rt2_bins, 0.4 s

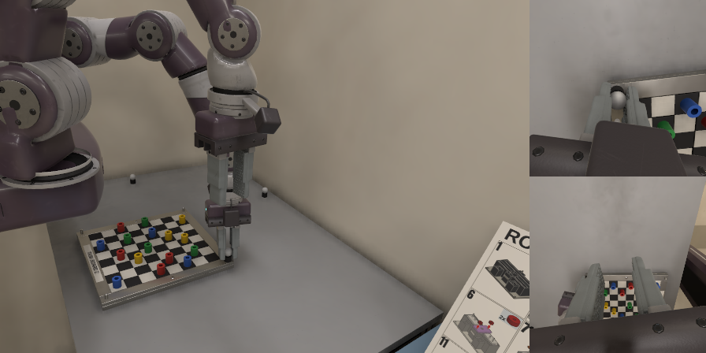R 280 -340 292, 0 0 -100, -99 -17 0, 34. L 384 -159 40, -5 -16 -99, -95 30 0, 18. Base. Camera 26 -783 533, 54 75 -39, 83 -56 7

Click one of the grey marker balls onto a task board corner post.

0 128 128 128 128 128 128 163 128 128 128 128 129 128 147 128 128 128
